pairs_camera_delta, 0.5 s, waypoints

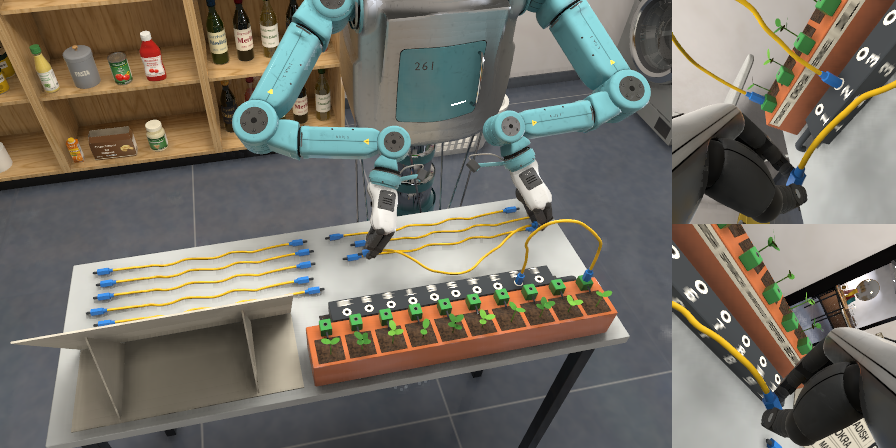R 70 54 1184, -33 75 58, 3 62 -78, 3, tips 15 34 124, 16 58 125, 6 45 63. L 440 -3 1240, 37 65 67, -31 -59 75, 3, tips 15 -34 124, 16 -58 125, 7 -45 63. Base. Camera 987, -1 -69 -72

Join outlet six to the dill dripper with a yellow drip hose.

R: position x=+26 y=-7 z=-17 rotation rx=-5.4 ry=+19.5 rz=-6.7 grip=-3 thumb thumb_x=+3 thumb_y=+18 thumb_z=-6 index index_x=+3 index_y=-17 index_z=-7 middle middle_x=+0 middle_y=+0 middle_z=+0 | L: position x=-8 y=-9 z=-18 rotation rx=-11.5 ry=-16.7 rz=+5.0 grip=-3 thumb thumb_x=+3 thumb_y=-17 thumb_z=-6 index index_x=+3 index_y=+16 index_z=-6 middle middle_x=+0 middle_y=+0 middle_z=+0
